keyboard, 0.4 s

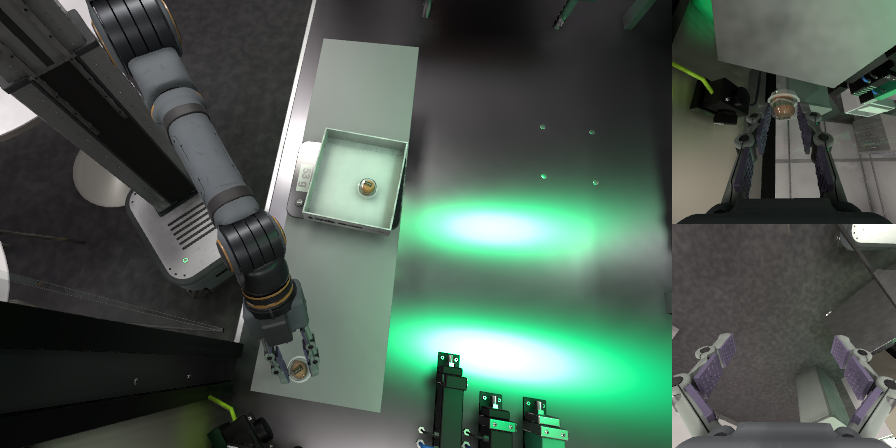R -773 543 -120, 0 100 0, 81 0 59, 106. L -79 617 -5, 15 78 -61, 97 0 25, 32. Camera 717, -3 94 33, 100 3 0

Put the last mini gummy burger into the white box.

L> d10 w53 q6 x3
